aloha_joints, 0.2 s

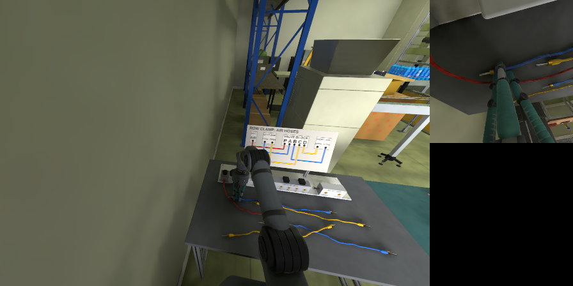R joints -9 -4 69 68 -13 65 -37, 601 133 20, -23 2 -97, 47 -87 -13, 27. Torso joints 856. Base. Camera 26 183 856, 80 14 -58, 17 -99 0
[-0.155, -0.068, 1.203, 1.189, -0.223, 1.136, -0.653, 0.21, 0.856, 0.000, 0.000, 0.000]

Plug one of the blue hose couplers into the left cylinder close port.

[-0.156, -0.068, 1.216, 1.182, -0.223, 1.147, -0.656, 0.11, 0.855, 0.000, 0.000, 0.000]
